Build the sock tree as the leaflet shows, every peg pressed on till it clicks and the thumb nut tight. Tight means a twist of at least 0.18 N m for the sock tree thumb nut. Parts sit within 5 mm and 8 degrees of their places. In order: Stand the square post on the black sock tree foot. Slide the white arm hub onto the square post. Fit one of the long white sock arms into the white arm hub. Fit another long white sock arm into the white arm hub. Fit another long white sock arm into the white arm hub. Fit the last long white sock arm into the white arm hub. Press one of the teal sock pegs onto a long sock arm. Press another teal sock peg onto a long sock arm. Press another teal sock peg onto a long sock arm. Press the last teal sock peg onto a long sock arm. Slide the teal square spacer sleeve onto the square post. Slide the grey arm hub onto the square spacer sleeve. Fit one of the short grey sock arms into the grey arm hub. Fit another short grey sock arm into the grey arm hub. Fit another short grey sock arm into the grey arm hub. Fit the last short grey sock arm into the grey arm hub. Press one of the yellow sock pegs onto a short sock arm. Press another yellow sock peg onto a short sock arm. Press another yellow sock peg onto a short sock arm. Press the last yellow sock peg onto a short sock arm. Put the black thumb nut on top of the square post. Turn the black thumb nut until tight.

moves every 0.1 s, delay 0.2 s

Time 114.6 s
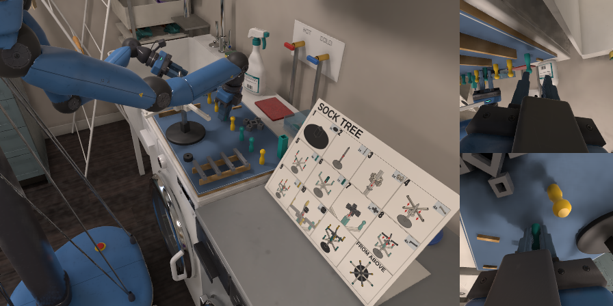C538 R491676530479597515444500417016e446617466 L452661582585553500518472594026e354654524

R500484500
R503469499501501500500
R515470493505504496500
R528479486508507492500
R540488480511510488500
R547494476513512486500
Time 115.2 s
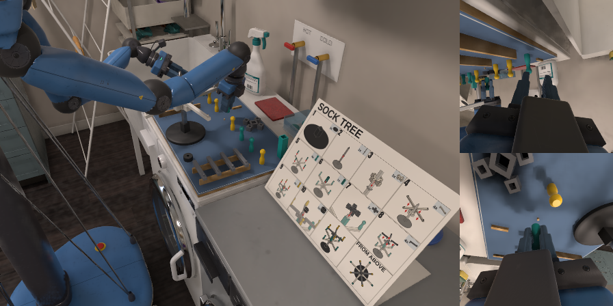C538 R495666528484597520440507420016e446619464 L452661582585553500518472594026e354654524

R544497477512511486500
R537496480510510487500
R527496485507508490500
R519497490504505493500
R510499496502503496500
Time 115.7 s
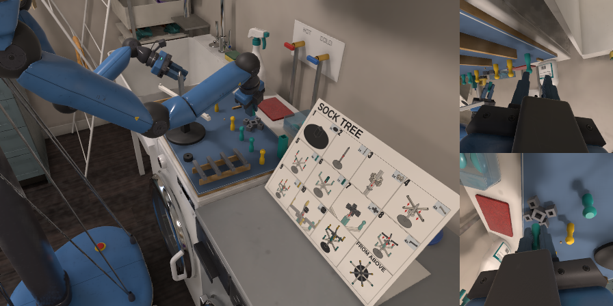C538 R518662517513591541432538438016e446628451 L452661582585553500518472594026e354654524

hold
R500500500
hold
hold
R500496500e500496500 L499496500e500497500
R500490500e500490500 L499490500e500490500
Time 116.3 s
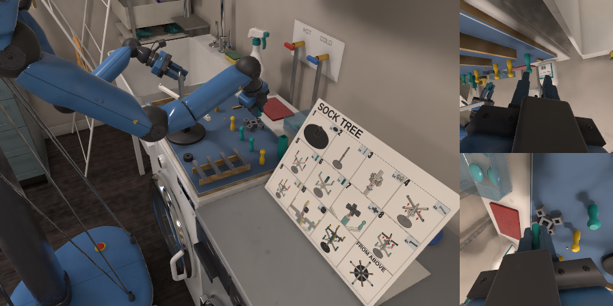C538 R522662515519589542431543441016e445630449 L452661582585553500518472594026e354654524

R500483500e500483500 L500483500e500483500
R499478499e500480500 L500478499e500480500
R499473499e501478500 L500473499e501479501
R500474500e501478500 L499474500e501479501
R500478500e501479500 L500479500e500480500
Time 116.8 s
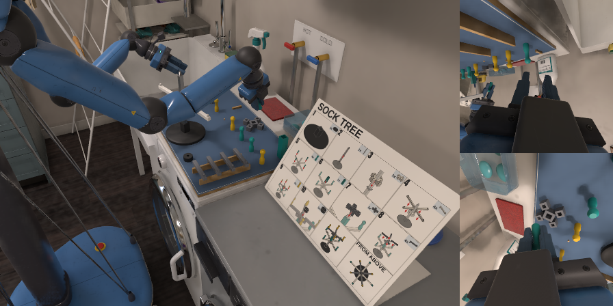C538 R521653515518589542431542441016e446624449 L452653582585553500518472594026e354648524

R500481500e500480500 L500481500e500480500
R500480500e500480500 L500480500e500480500
R500480500e500480500 L500480500e500480500
R500481500e500480500 L500481500e500480500
R500480500e500480500 L500480500e500480500
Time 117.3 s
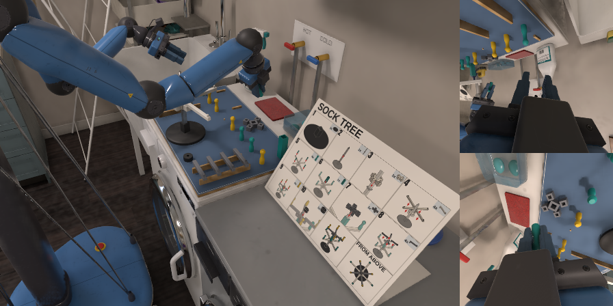C538 R522641515518589542431542441016e446612449 L452640582585553500518472594026e354636524

R500479500e500480500 L499479500e500480500
R499480500e500480499 L499480500e500480499
R499482500e499480499 L500482500e499480499
R500486500e499481499 L500486500e499480498
R500492499e499488499 L500492499e499488498
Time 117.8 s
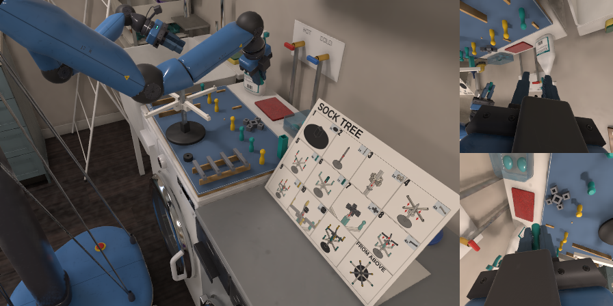C538 R522630515518589542431542441016e446601449 L452630582585553500518472594026e354625524

hold
R500500500
hold
hold
hold
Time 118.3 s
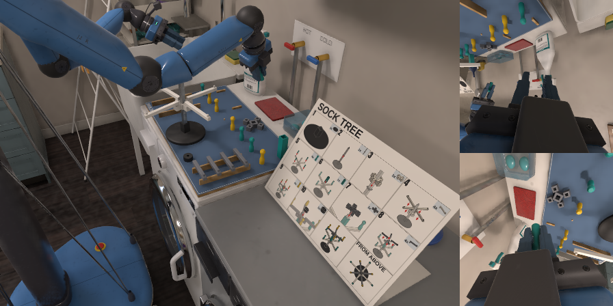C538 R522627515518589542431543441016e445596449 L452627582585553500518472594026e354620523

R485495505503499497500 L494508483495508501500
R469491510505499495500 L488517464489516501474
R456491515504499496500 L483524454485522499500
R448493518502499499500 L480528451483525496500
R444498517499499503500 L477529452482525492500
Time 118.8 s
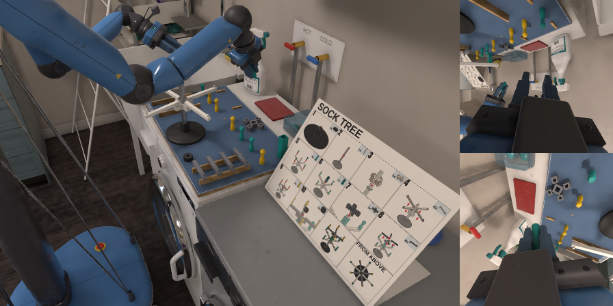C538 R513625518522586547434548443016e440600448 L449632572583552480533482593026e353620523

R444502515497498506500 L474528454481524489500
R444506512495499508500 L473528454480521487500
R444508510493499509500 L475526457481517485500
R443506509493499510500 L483518465484512485500
R441505509492500510500 L493510474488507487500
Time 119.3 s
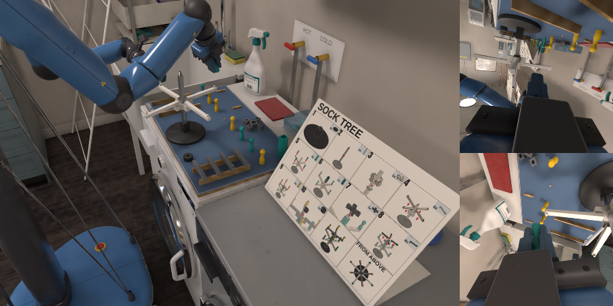C538 R482626526515589543431540439016e425608448 L436648546571521433569501573000e350620520

R442506510492500509500 L504504480494503493500
R444508511492500509500 L511501483
R447509510491500510500 L512500485
R450510509491500510500 L511499488
R460511506491500509500 L508499492500500500500
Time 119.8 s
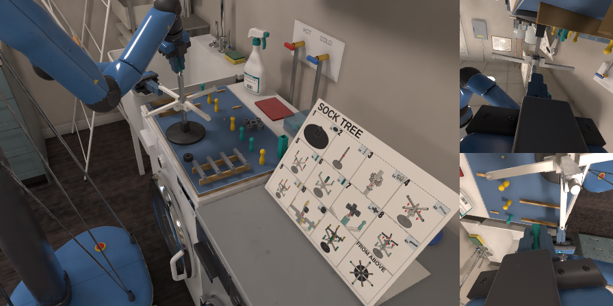C538 R451629531499596529426519435016e416610453 L436652533566500425575500566000e351620520

R472512503492500508500 L504500495
R486512501496500506500 L502500497
R496511500
R500508499
R501505499
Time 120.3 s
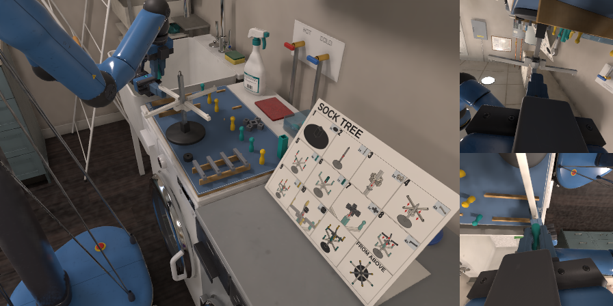C538 R435636534486598517425500434016e412608457 L439652530566500425575500566000e351621519

hold
hold
hold
hold
R500504498 L499499499
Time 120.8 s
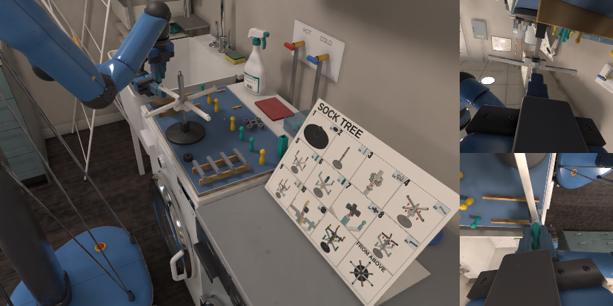C538 R435638533485597517425500434016e411609456 L439652530566500425575500566000e351621519

R501508497501500501500 L499498498
R501509498 L499497499
R500508500
R500509501 L500497500
R500510501
